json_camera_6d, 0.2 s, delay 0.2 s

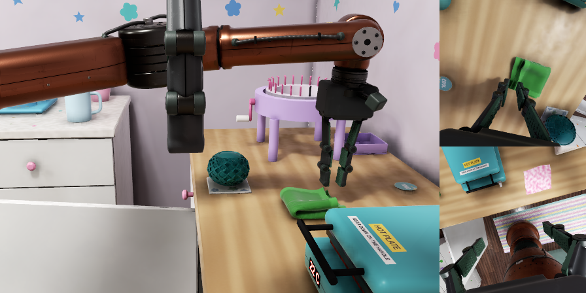R -31 -19 401, -1 95 30, 9 30 -95, 138. L 223 55 895, -7 94 32, -99 -2 -14, 21. Camera 1145, 1 -95 -30
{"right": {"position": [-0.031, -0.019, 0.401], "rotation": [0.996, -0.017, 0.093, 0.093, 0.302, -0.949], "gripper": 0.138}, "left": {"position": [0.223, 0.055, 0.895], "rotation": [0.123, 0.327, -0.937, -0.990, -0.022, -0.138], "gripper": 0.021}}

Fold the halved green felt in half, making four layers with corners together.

{"right": {"position": [-0.032, -0.019, 0.401], "rotation": [0.996, -0.018, 0.093, 0.094, 0.302, -0.949], "gripper": 0.138}, "left": {"position": [0.214, 0.059, 0.850], "rotation": [0.114, 0.303, -0.946, -0.988, -0.064, -0.140], "gripper": 0.000}}
